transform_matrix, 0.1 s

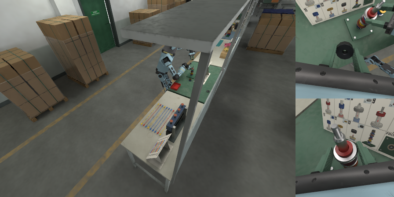R 499 -35 976, 77 34 -54, 41 -91 0, 56. L 461 156 1084, 30 -38 -88, -77 -64 0, 38. Base. Camera 442 -2267 2272, -28 67 -69, 94 32 -7
right matrix: 0.495 0.408 0.767 0.499 0.226 -0.913 0.340 -0.035 0.839 0.005 -0.544 0.976; gripper: 0.056
left matrix: 0.559 -0.771 0.305 0.461 -0.673 -0.637 -0.376 0.156 0.484 0.005 -0.875 1.084; gripper: 0.038
base: 0.000 0.000 0.000

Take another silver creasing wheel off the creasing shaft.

right matrix: 0.492 0.408 0.769 0.499 0.224 -0.913 0.341 -0.035 0.841 0.005 -0.541 0.987; gripper: 0.046
left matrix: 0.559 -0.771 0.306 0.460 -0.673 -0.637 -0.376 0.156 0.485 0.005 -0.875 1.084; gripper: 0.033
